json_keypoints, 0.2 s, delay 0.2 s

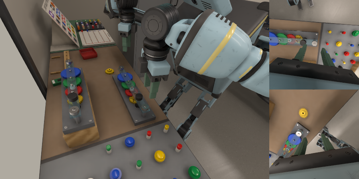R 366 -244 154, -1 0 -100, -82 -57 1, 49. L 501 65 157, 0 0 -100, 44 90 0, 50. Base. Camera 771 291 458, -50 -56 -66, -77 63 5
{"right": {"points": [366.5, -243.9, 273.7, 393.9, -224.6, 153.5, 337.8, -264.0, 154.0]}, "left": {"points": [501.4, 64.3, 277.2, 516.7, 96.1, 157.3, 485.9, 33.6, 157.1]}, "base": [0.0, 0.0, 0.000]}

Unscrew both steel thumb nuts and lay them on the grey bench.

{"right": {"points": [423.2, -207.3, 241.3, 452.8, -198.5, 121.3, 393.5, -216.0, 121.3]}, "left": {"points": [511.0, 63.2, 237.6, 532.6, 85.6, 117.7, 489.1, 42.1, 117.5]}}
